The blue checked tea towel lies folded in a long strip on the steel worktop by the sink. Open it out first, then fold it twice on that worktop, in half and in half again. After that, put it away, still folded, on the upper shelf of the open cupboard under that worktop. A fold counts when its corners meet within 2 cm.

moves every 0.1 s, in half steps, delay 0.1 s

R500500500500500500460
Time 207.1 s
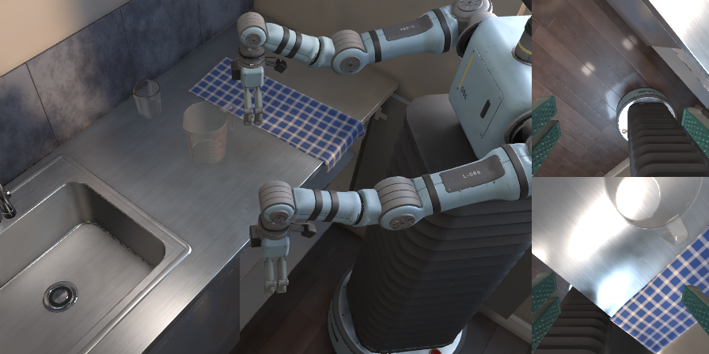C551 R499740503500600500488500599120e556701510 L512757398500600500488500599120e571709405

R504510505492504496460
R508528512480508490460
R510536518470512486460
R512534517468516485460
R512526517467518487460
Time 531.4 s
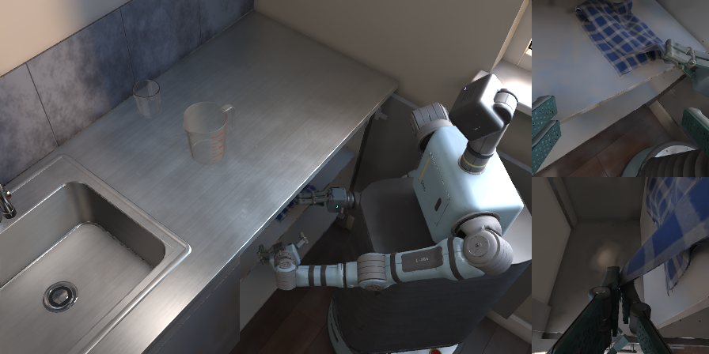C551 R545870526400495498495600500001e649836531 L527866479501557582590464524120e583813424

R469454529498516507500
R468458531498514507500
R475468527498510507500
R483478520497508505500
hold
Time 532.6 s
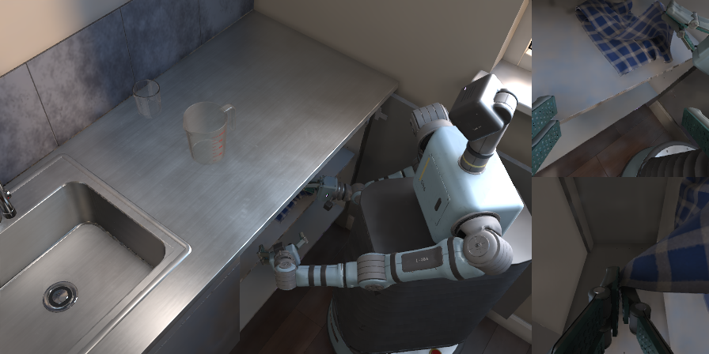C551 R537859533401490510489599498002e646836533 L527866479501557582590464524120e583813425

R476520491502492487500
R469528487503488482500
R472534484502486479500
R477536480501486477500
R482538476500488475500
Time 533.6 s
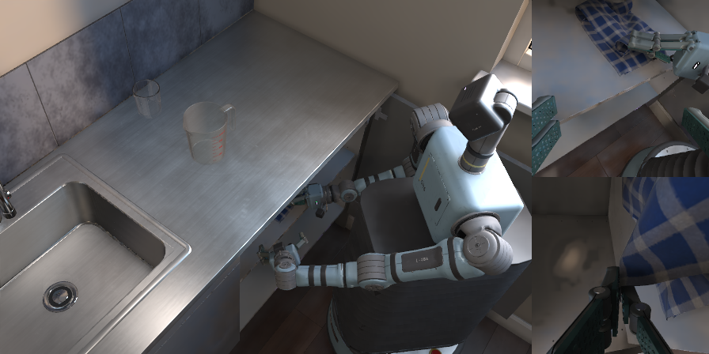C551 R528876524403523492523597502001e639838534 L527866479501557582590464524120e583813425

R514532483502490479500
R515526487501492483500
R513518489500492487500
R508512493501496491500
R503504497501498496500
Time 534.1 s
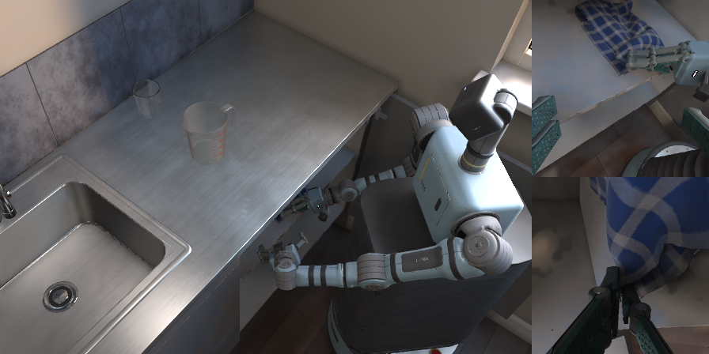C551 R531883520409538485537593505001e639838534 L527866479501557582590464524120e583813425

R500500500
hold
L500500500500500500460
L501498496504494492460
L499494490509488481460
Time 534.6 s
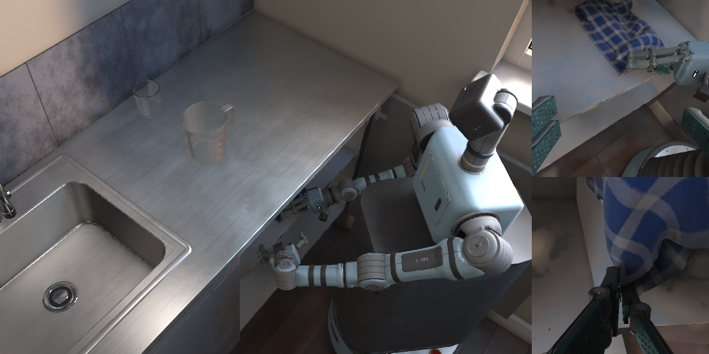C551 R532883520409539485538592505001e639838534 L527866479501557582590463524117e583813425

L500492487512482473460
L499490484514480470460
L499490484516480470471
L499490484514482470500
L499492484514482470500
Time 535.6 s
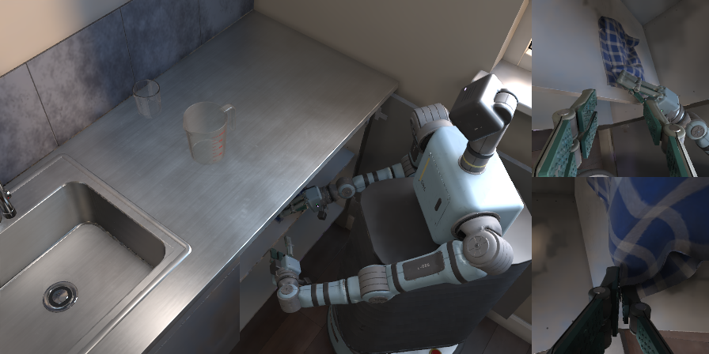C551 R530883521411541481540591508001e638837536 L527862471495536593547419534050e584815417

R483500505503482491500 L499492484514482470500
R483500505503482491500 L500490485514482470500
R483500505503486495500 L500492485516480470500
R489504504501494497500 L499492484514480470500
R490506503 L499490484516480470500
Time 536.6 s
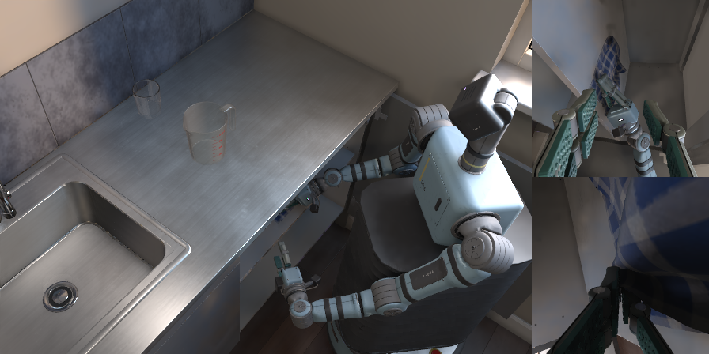C551 R524885523417547470544588516001e628836542 L526858464480523595495403522050e594825412

hold
R500504500
R499508498
R499508498
R502506499
hold
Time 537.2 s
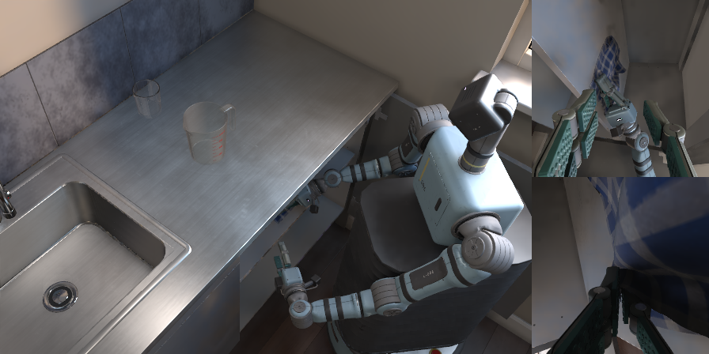C551 R524886522417546470544589516001e627836542 L526858464480522595495403522050e594825412

R500504500
R493504492
R482504476
R471504463 L500500500
R468504460501498497500
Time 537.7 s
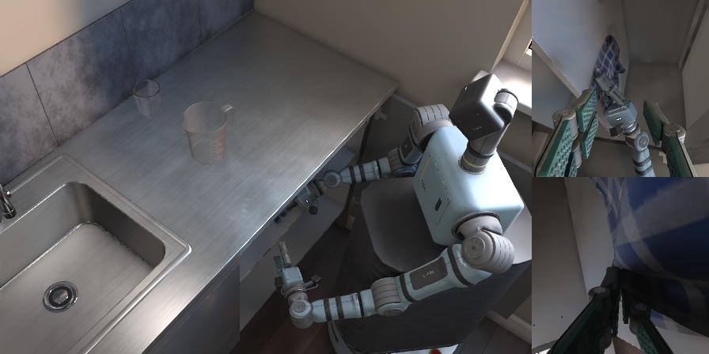C551 R522886520416546470543589515001e626837540 L526858464480522595495403522050e594825412

R470504457
R470504457499496498500
R469504455499494498500
R471502455501492497500
R476502451501490497500
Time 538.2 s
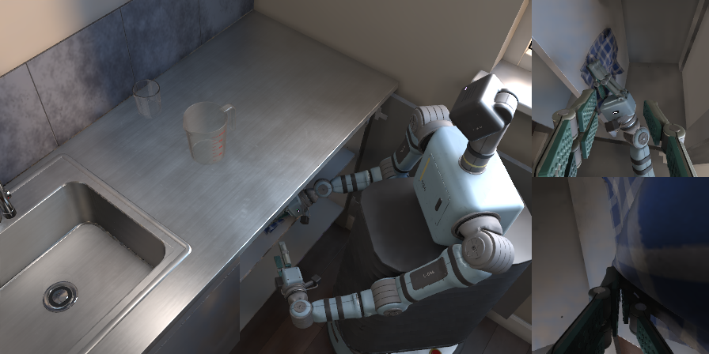C551 R514886510417546468543589517001e618839531 L526858464480522595495403522050e594825412

R482504451499490498500
R491502451499488498500
R499502450499486498500
R508502453499484498500
R518502457500484500500
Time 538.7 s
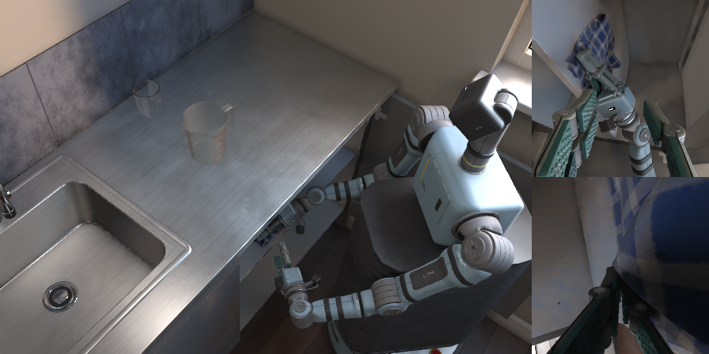C551 R510886497421547461542588521001e612839524 L526858464480522595495403522050e594825412

R524502463500486500500
R524502469500488500500
R519502479499490498500
R515502487499492498500
R508502493
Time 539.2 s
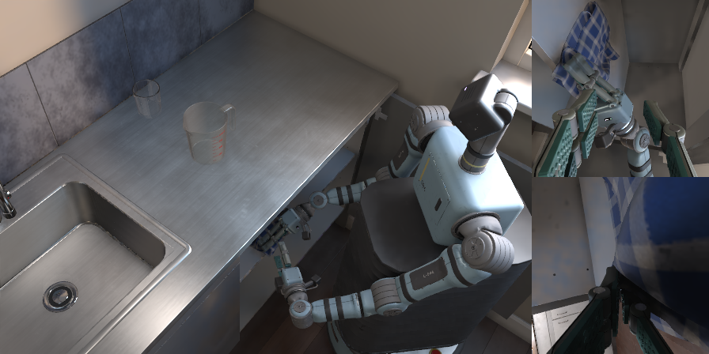C551 R515886488425547452539588525001e614839521 L526858464480522596495403522050e594825412

hold
R502502499502498499500
hold
R500502500
R500500500500500500500
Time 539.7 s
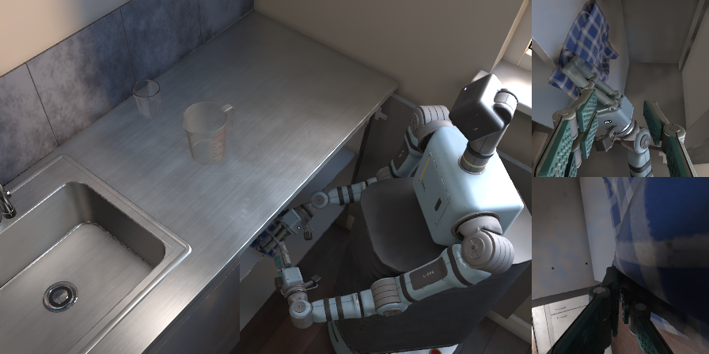C551 R516886487427547451539588526001e615839521 L526858464480522595495403522050e594825412

R501494502
R501484504
R503474510
R505468517
R507468523
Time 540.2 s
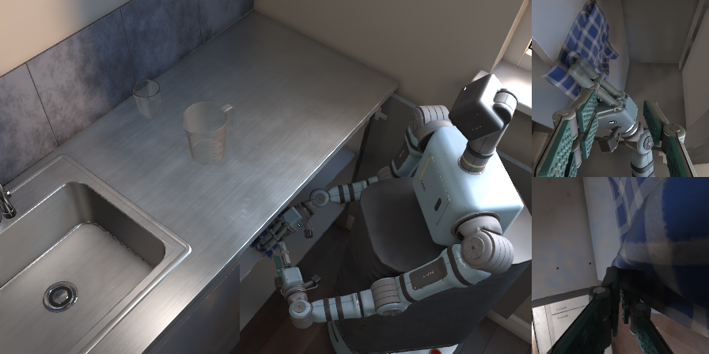C551 R516883488427547451539588526001e616839522 L526858464480522596495403522050e594825412

R508468525
R511468536499506503500
R518472551497516505500
R523472560495522510500
R525474559495524510500
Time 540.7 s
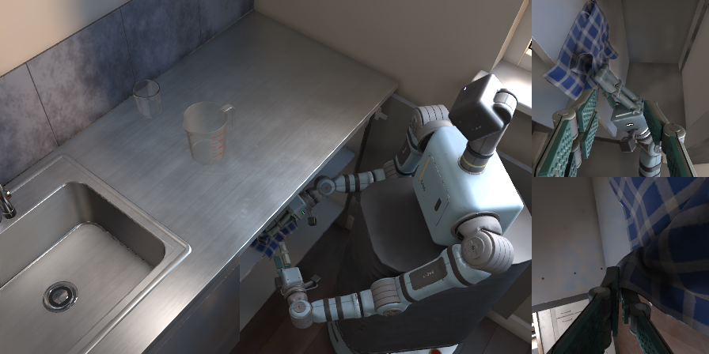C551 R520875497424546454540589524001e623839530 L526858464481522596495403522050e594825412

R518482545496518508500
R507492523
hold
hold
hold
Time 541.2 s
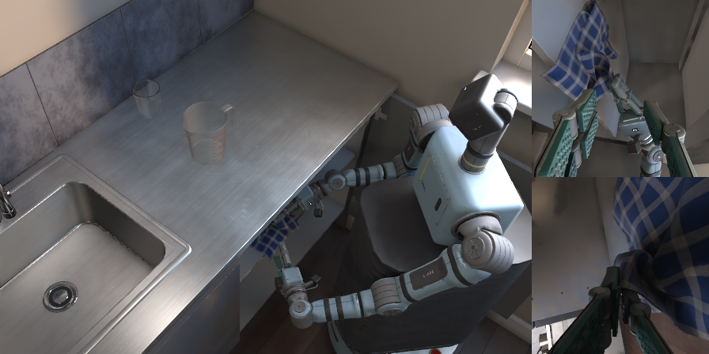C551 R523871506417541462538591517001e630838535 L526858464480522595495403522050e594825412

hold
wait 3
R500498500 L500504500
Re503512501 L500512500e503514501
Re504522505 L500520500e504526501
Re504530507 L500528500e504534501
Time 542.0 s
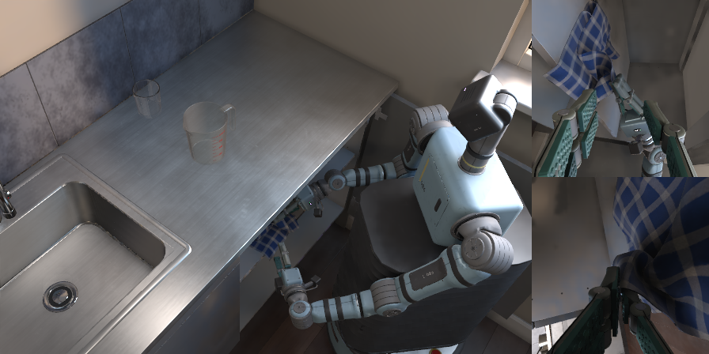C551 R523871506417541463538591517001e630839536 L526860464480522595495403522050e594825412

Re502530508 L500532500e502536499
R500498500e501536510 L500536500e502540499
Re499538511 L500540500e502542499
Re497538511 L500542500e500542500
Re497538511 L500540500e500542500
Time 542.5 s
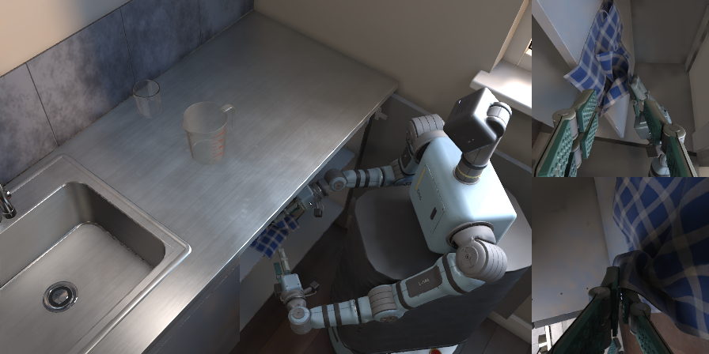C551 R523871506417541463538591517001e630848538 L526870464480522595495403522050e594835412

Re495536510 L500538500e502540499
R499500498e494534508 L500534500e502538499
Re494530506 L500530500e502532499
Re495522506 L500524500e500524500
R500500500 L500516500e500516500
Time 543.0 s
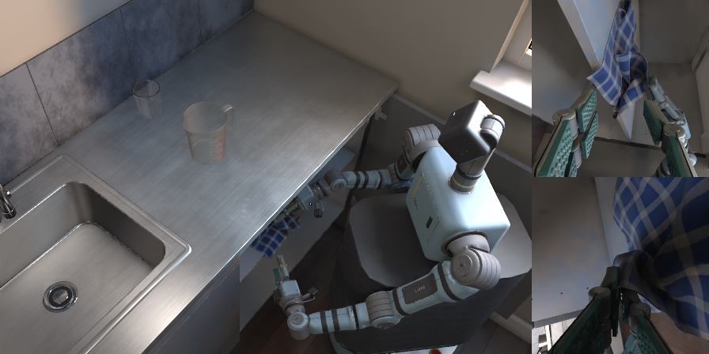C551 R523871506417541463538591517001e629857541 L526879464480522595495403522050e594845413

L500510500
hold
L500500500
hold
hold
L500514506498500501496
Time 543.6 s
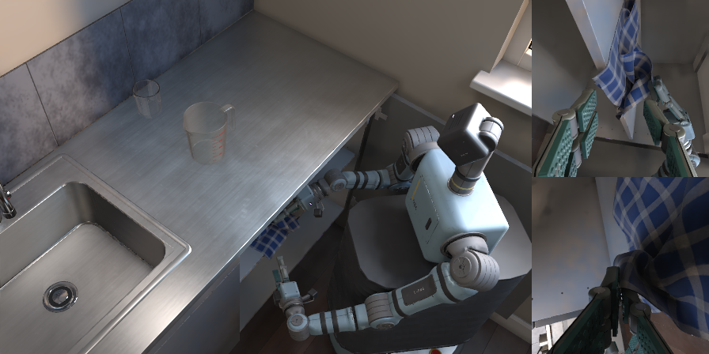C551 R523871506417541463537591517001e629859542 L526880464480522596495403522050e594847412

L500528513496498499500
L498534515496498499500
L498534515494498500500
L494530529494496500500
L490526543493494498500
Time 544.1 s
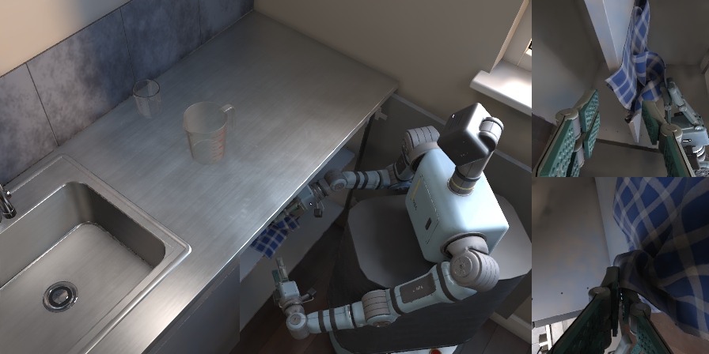C551 R523871506417541463538591517001e629859542 L526887467480525595495403524046e591845414

L490516543496492499500
L492508534497492499500
L492504528498492501500
L491500526498494501500
L491500526500494500500
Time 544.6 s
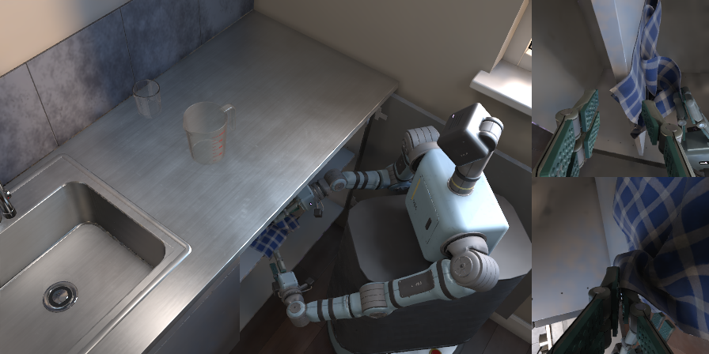C551 R523871506417541463538591517001e629859542 L524890477474527593493404526046e590844420

L493502525500494500500
L495502516
L497500505
hold
hold
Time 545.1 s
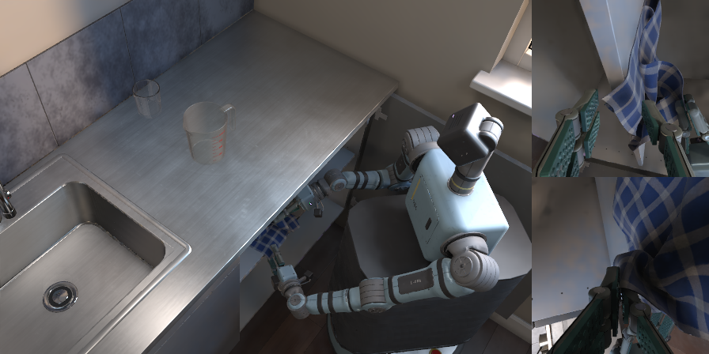C551 R523871506417541463538591517001e629859542 L523891481471527592492404526046e590843423

L500498500500500500486
L500494500500500500470
L501492502
L499494503500500500466
L501496502
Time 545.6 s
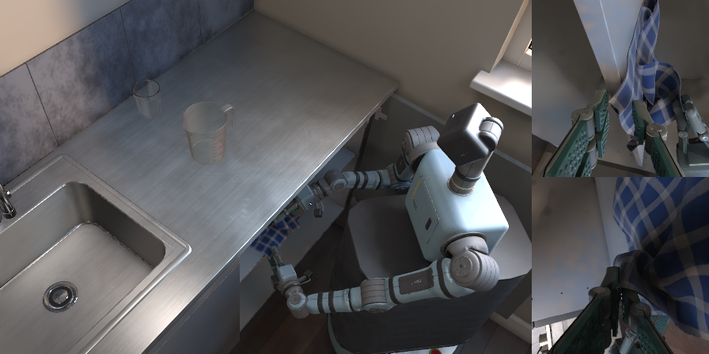C551 R523871506417541463538591517001e629859542 L522890482471528592492404526016e591844423

L500496500
hold
hold
hold
R502498461501492502500
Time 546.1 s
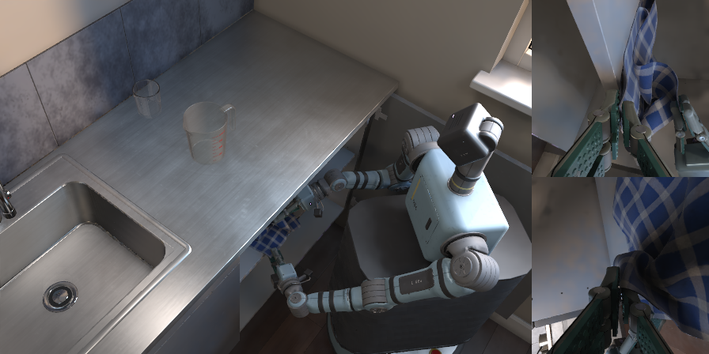C551 R523871506417541463538591517001e629859542 L522889482471527592492404526002e592844423

R508496424499484504500
R515494407497476505500
R521498414497470503500
R524500431497470503500
R524500449498474501510
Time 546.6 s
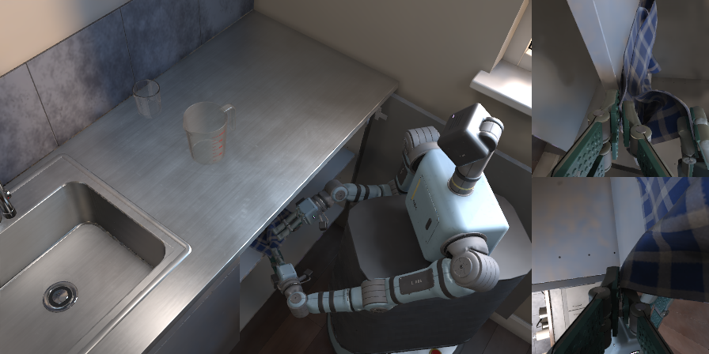C551 R526870488423538449531592522001e629862527 L522889482471527592492404526002e592844423

R518500469498482501500
hold
hold
R500500500499498498514
R504500499
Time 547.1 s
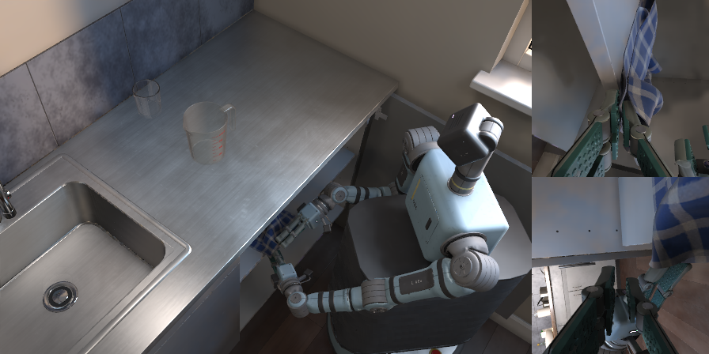C551 R529870482428537441528593524014e629862525 L522889482471527592492404526002e592844423

R510500499502498499511
R530498497506494494500
R547496496509490489500
R559492507506486492500
R557490520503486497500
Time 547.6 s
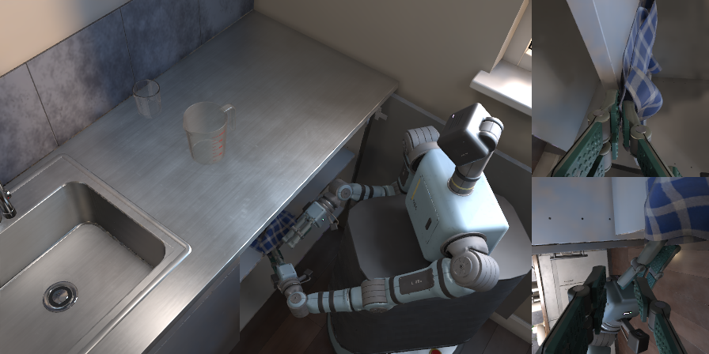C551 R537870482433543440532590529030e631862526 L522889482471527592492404526002e592844423

R539492517500490500500
hold
L500500500
hold
hold
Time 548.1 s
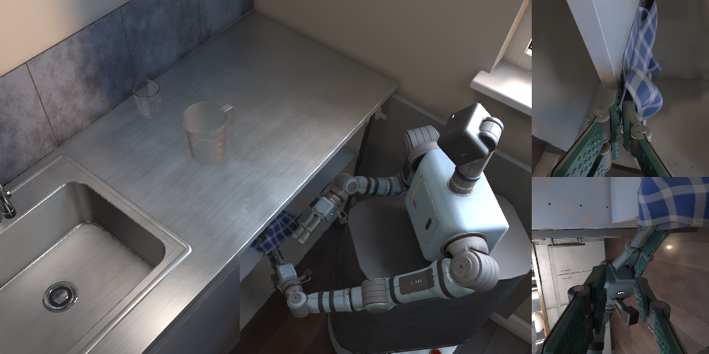C551 R543868485437544436530590531030e636860534 L522889482471527592492404526002e592844423

R492494509493508492540
R482486516489518485500
R479482519486522483500
R477482520486524483500
R477484520486524483500
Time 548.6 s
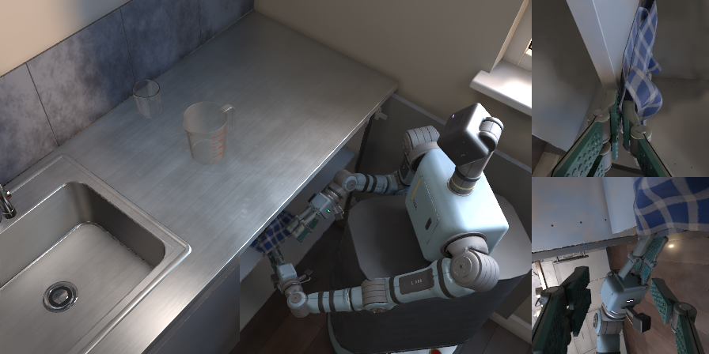C551 R540866488434545440543588520071e633860536 L522889482471527592492404526002e592844423

R478482517487522485500
R478482517487522485500
R479484519486524483540
R478488522484526484500
R478490524483528485500
